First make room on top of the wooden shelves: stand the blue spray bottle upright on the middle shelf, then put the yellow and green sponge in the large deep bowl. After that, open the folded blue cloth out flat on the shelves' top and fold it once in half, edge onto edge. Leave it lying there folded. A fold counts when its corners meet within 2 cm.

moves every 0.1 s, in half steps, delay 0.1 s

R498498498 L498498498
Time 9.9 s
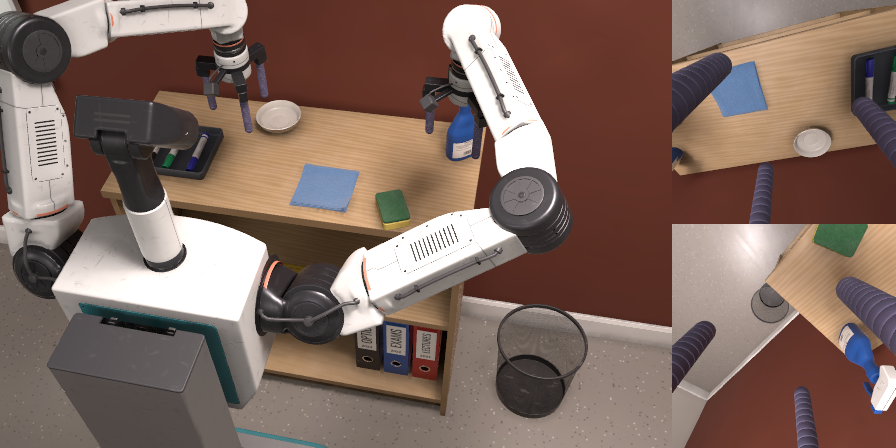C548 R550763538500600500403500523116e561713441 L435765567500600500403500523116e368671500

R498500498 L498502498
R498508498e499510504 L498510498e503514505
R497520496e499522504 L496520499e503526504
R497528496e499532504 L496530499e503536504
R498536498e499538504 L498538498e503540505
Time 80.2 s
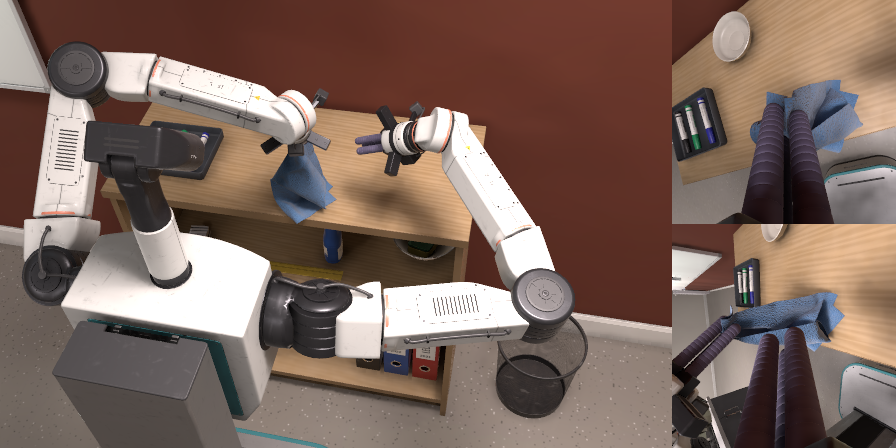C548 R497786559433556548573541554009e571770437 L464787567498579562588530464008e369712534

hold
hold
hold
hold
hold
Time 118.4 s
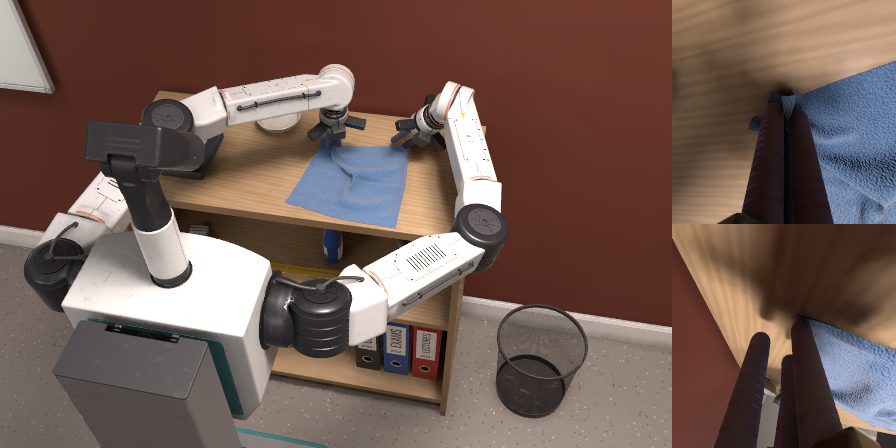C548 R522831611453579540559562448024e551782487 L480830609493595529596515476008e398756543

hold
hold
L498498498498500500510
hold
L498500498500500500520
hold
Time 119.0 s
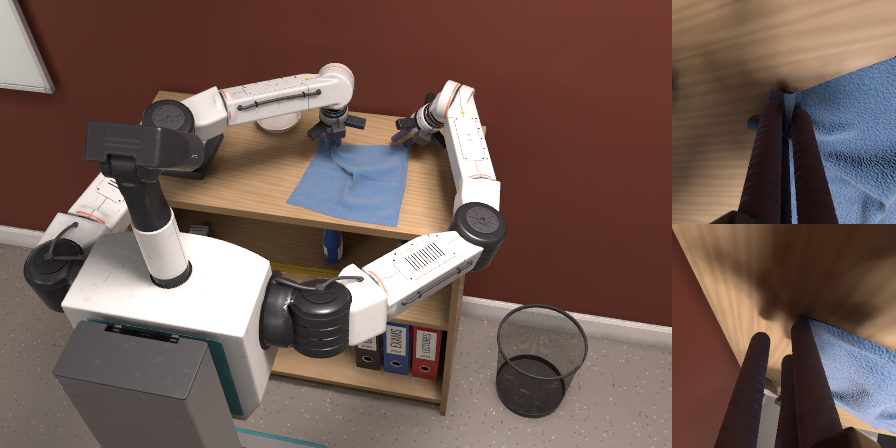C548 R522831612453579541559562448024e550782487 L480830609492596528596515476018e399757543

L496500501500500500517
hold
L496496501500500500506
L496482503
L496466503502500498497
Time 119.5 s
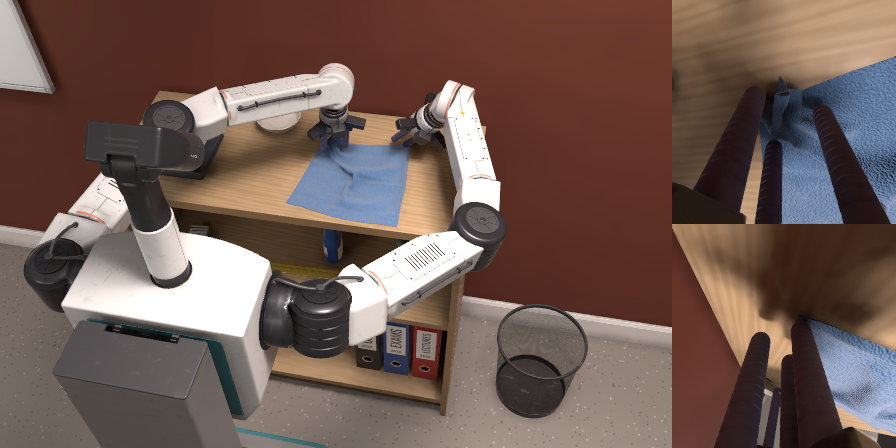C548 R522831612453579541559562448024e551782487 L479831610492596529596515476050e399757543

L496462503503498495500
L493468506504494491489
L494482509506490482500e460498515
L493492514509488474493
L493498514510486469500
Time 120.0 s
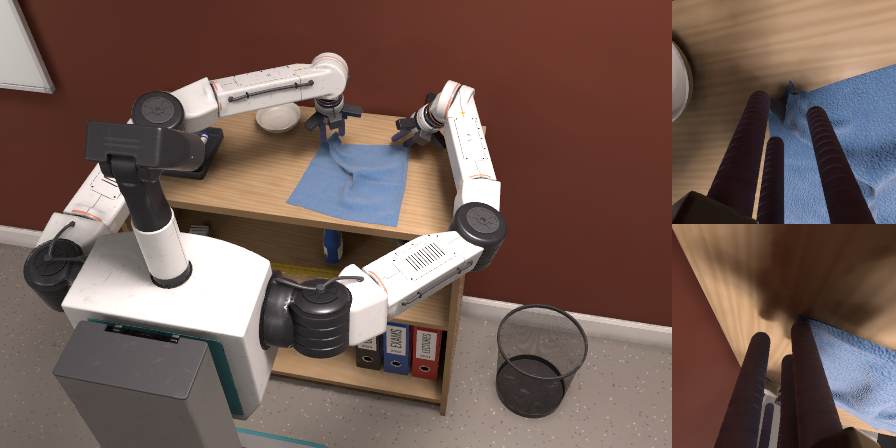C548 R522831612453579541559562448024e550782487 L479823612498595532598508481039e393752545

L492496512510486469492
L494496511510486469500
L494494511510486471496
L494496509509488476500
L495496507506492482500
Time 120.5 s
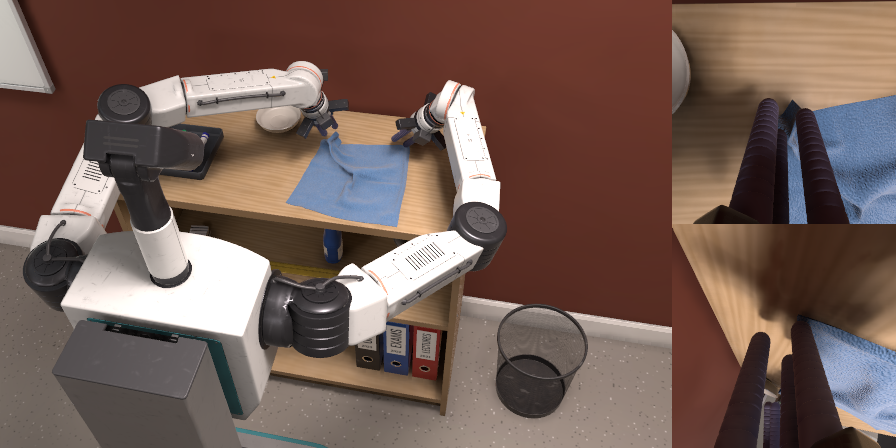C548 R522831612454579541559562448024e551782487 L477822615519588543598482494020e375750549

L496498503502496491500
hold
hold
L503498504496500501500
L509500506493500504503
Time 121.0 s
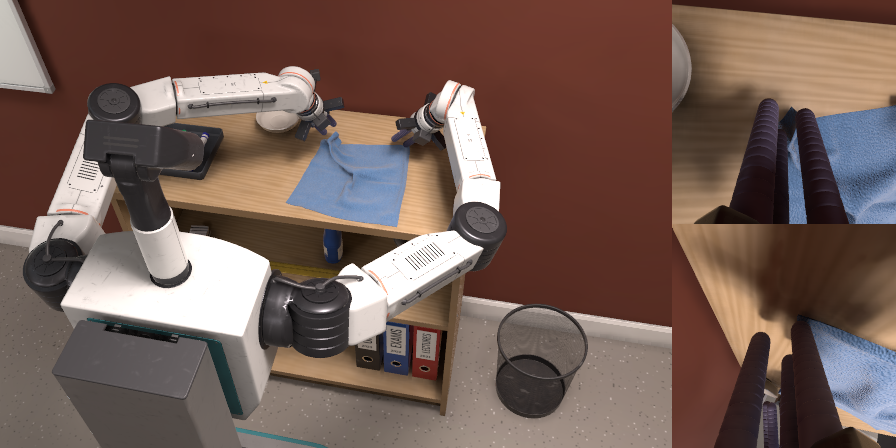C548 R522831612454579541559562448024e550782487 L477822617524585546597474497020e371750550

L517500511489500506500e550526496
L521502514485500507504
L519506512485500507500
L517506511489502506500
L509514504493502504500
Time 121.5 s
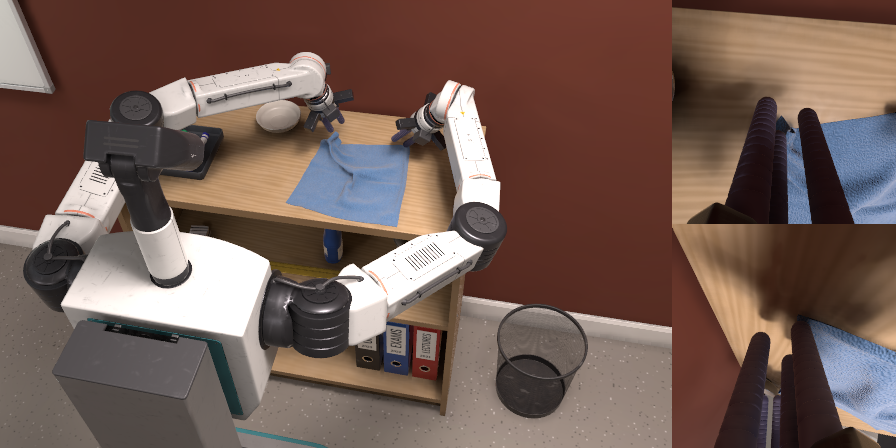C548 R522831612454579541559562448024e551782487 L482823620519591536598479500024e384755548

L502522502
L498526502
L498526500
L498520500
L498512500
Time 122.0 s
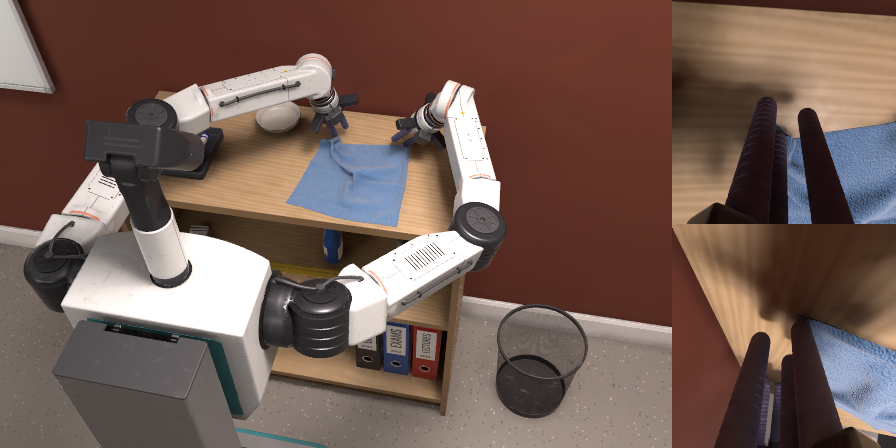C548 R522831612454579541559562448024e551782487 L484829621518593532598481500024e389759547

hold
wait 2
L498498498
L498500498
L498502498
L498504498
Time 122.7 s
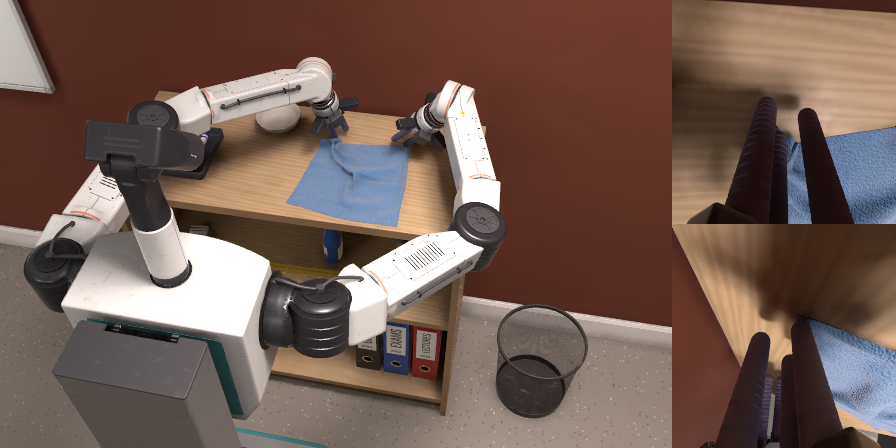C548 R522831612454579541559562448024e551782487 L484831622518593533598481499024e390760547

hold
L497502496
L497504496500498500500
L498504498
L498504498
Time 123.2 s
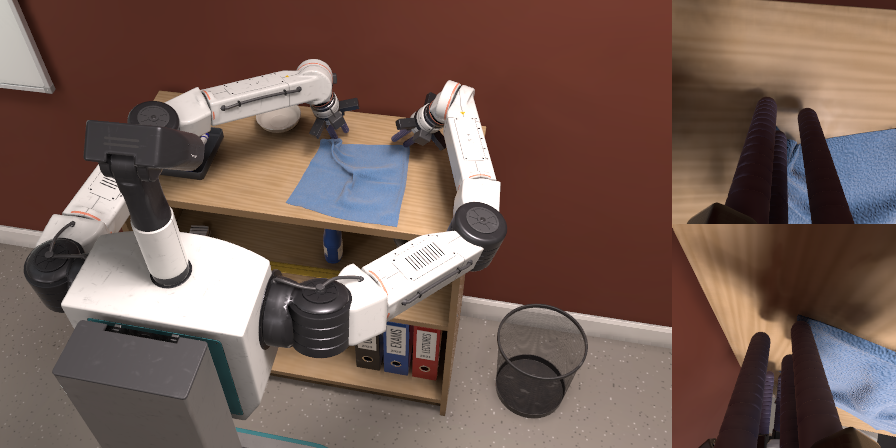C548 R522831612454579541559562448024e551782487 L484833621518593533598481500024e390760547

L498504498
L498506498
L498508498
R498498498 L498498498
hold
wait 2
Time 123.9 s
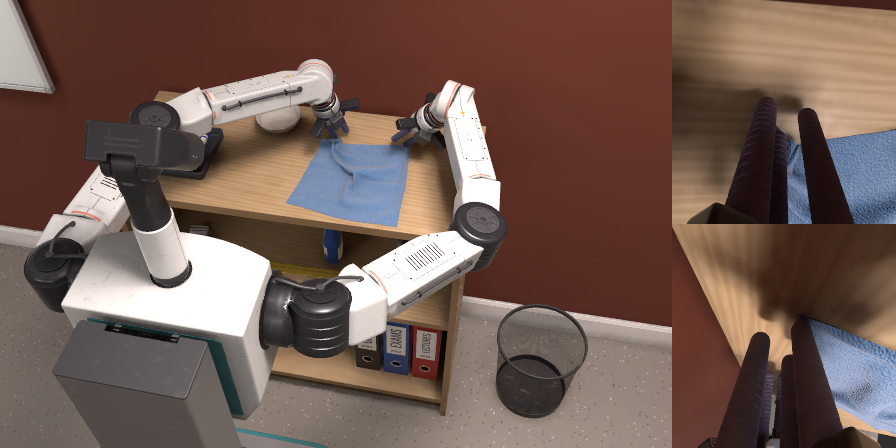C548 R523831612454579541559562448024e551782487 L484833622518593533598481500024e390760547

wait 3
R498500498 L496500499
hold
R498502500 L498502498502500502500
L496502499
L493502504
R500502502 L490502510
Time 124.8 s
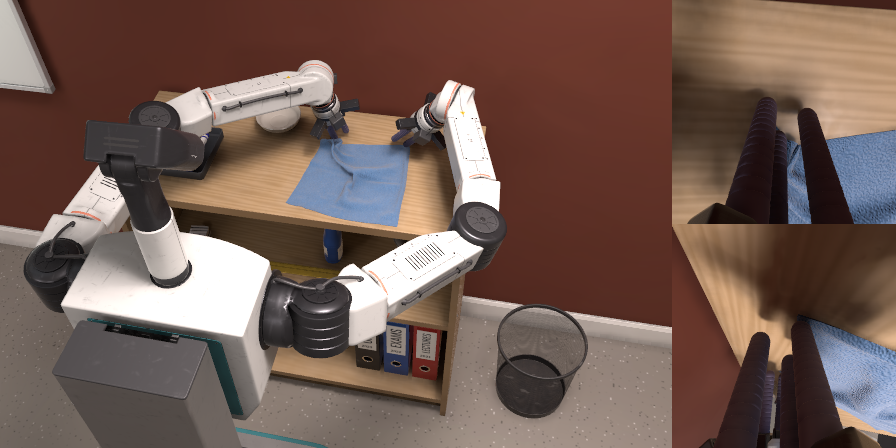C548 R523831612454579541559562448024e550782487 L484833621517593534598482500024e390760547

R503502505 L485502515
R504502507 L480502521
R504502507 L478502523
R506502507 L478502523
R506502507 L477502519
